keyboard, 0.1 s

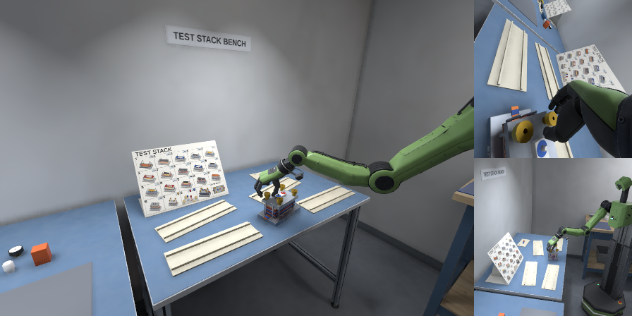R 133 448 831, 2 96 29, -100 0 8, 35, tips 15 22 124, 24 72 125, 6 72 125, -10 40 66. Base. Camera 559, 0 32 95, 100 -1 0

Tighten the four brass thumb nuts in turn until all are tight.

> d1 x8 thumb 0 7 0 index 0 -7 0 middle 1 -8 0
